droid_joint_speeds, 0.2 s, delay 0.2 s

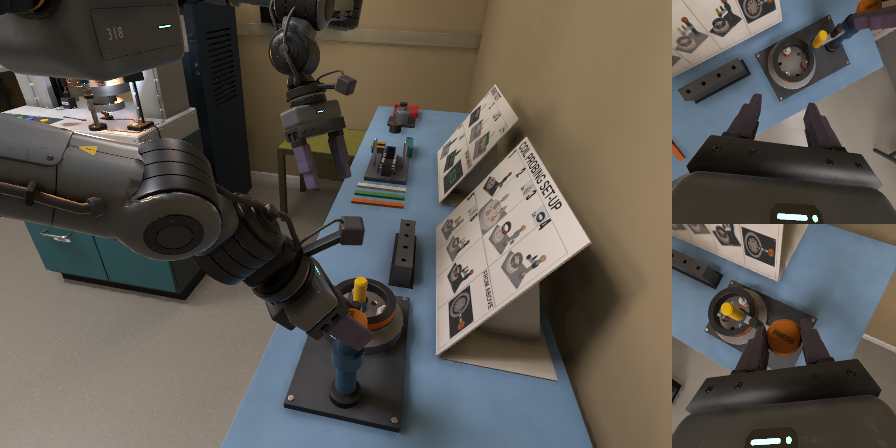R joints 69 72 -96 108 -28 -10 -100, 523 -301 160, 51 36 -78, 58 -81 0, 45. L joints 81 15 -87 111 -78 -30 -36, 434 -57 249, 35 -27 -90, -61 -79 0, 60. Torso joints 555. Base. Camera 569 -659 532, -16 84 -52, 98 21 3

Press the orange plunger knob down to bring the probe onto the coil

[-0.01, -0.01, 0.00, 0.01, 0.01, -0.02, 0.01, 0.34, 0.00, 0.01, 0.00, 0.01, 0.00, 0.00, 0.01, 0.36, 0.001, 0.000, 0.000, 0.00]
